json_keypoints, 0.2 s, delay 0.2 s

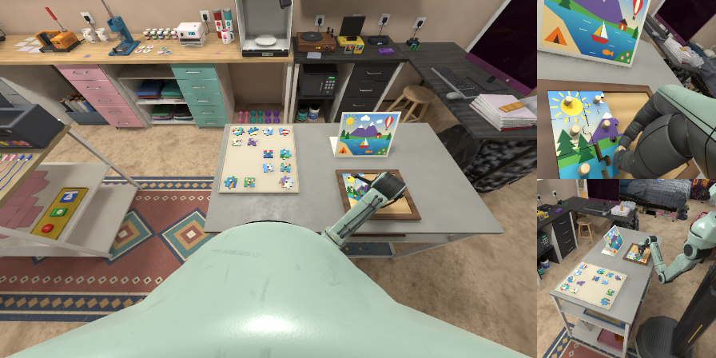R 471 -453 54, 0 -1 -100, 67 -75 1, 0, tips 20 44 148, 22 69 150, 8 54 76, -14 51 67. Base. Head 0 57. Camera 100 -18 755, 54 1 -84, 0 -100 -1
{"arm": {"points": [470.4, -452.7, 174.3, 463.9, -446.0, 54.2, 477.2, -460.9, 54.3], "thumb": [20.1, 44.1, 148.2], "index": [22.2, 68.9, 149.6], "middle": [8.3, 54.0, 76.2], "ring": [-13.8, 51.3, 66.9]}, "base": [0.0, 0.0, 0.000], "head": [0.000, 1.000]}

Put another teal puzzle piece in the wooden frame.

{"arm": {"points": [467.0, -450.5, 169.6, 461.5, -444.4, 49.4, 474.9, -460.0, 49.8], "thumb": [22.4, 55.2, 144.5], "index": [23.6, 57.2, 145.8], "middle": [8.3, 53.2, 76.6], "ring": [-13.7, 51.4, 66.8]}, "base": [-0.1, 0.0, 0.000]}
